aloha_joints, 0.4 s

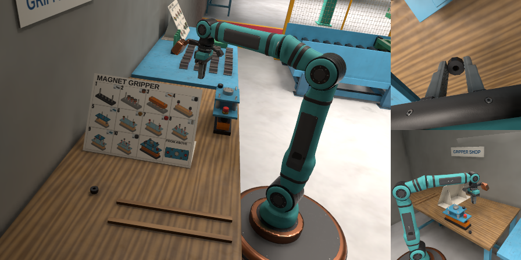R joints 41 -4 96 0 87 -16, 479 -365 185, 1 0 -100, 42 91 0, 26. Base. Camera 623 1075 745, -9 -85 -52, -99 4 11
[0.720, -0.073, 1.682, 0.006, 1.524, -0.284, 0.23, 0.000, 0.000, 0.000]

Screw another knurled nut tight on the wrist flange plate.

[0.784, -0.198, 1.757, 0.000, 1.579, -0.696, 0.00, 0.000, 0.000, 0.000]
